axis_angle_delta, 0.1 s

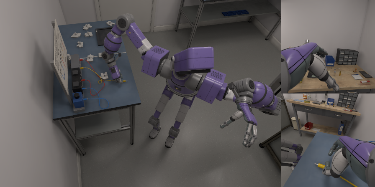R 144 -408 34, -24 33 -91, 80 60 0, 11, tips 17 28 106, 18 65 108, 6 43 74, -10 40 66. L 416 342 454, 77 -17 -62, -50 -76 -41, 96, tips 15 12 123, 21 -106 124, 4 -106 125, -13 -107 122. Base. Camera 899 147 1172, -52 -27 -81, -51 86 4

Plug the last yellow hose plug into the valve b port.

right position: -1.6 0.0 -2.5; rotation: -0.54 0.81 -0.21 0.2; gripper: 1.1; thumb: 0.0 0.1 0.1; index: 0.0 0.0 0.0; middle: 0.0 0.0 0.0; ring: 0.0 0.0 0.0
left position: 0.0 0.0 0.0
